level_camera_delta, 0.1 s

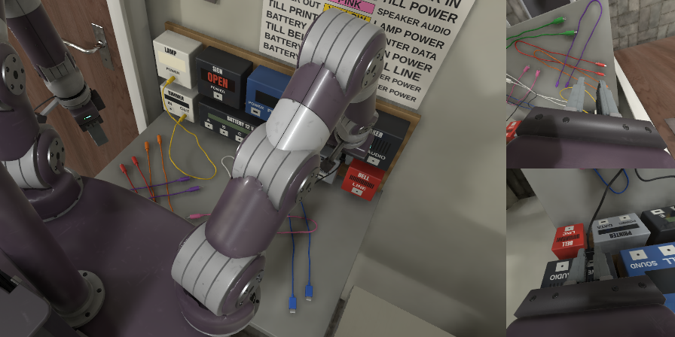R 268 698 615, 18 92 34, -88 0 47, 16. L -331 688 640, 11 99 8, -59 0 81, 25. Base. Camera 896, 5 78 63, 100 -6 0

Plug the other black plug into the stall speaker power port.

R502500504500500500484 L500500500500500500500 B500500500
